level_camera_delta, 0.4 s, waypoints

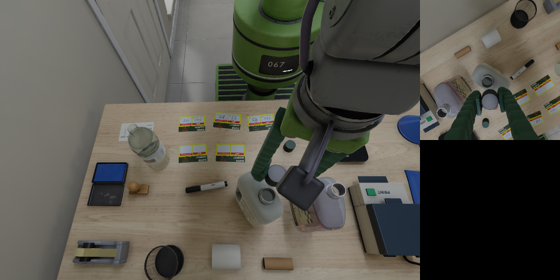R 99 379 107, 0 100 0, -92 0 39, 34. Camera 681, -6 90 43, 100 6 0

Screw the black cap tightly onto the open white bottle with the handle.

R516500479500497500467
